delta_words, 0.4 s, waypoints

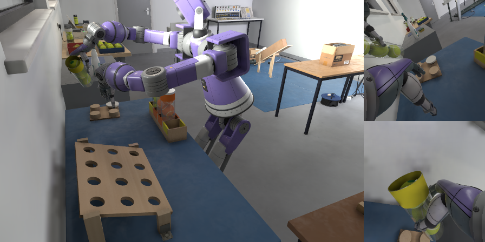R -533 378 1289, 2 99 -16, -100 1 -5, 67, tips 14 6 125, 23 88 126, 6 88 126, -10 43 56. L -362 510 1186, 4 100 8, 48 5 -88, 92, tips 15 7 124, 24 -100 125, 7 -100 125, -10 -40 66. Base. Camera 668, 0 46 89, 100 0 0

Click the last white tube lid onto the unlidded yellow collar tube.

R left 8 up 4 away 13 tipaway 0 close 14t503534495i499483499m501484497r500500500 L right 5 down 21 away 96 tipnear 4 cw 13 tipleft 3 close 1t500500500i500500500m500500500r500500499 B500500500
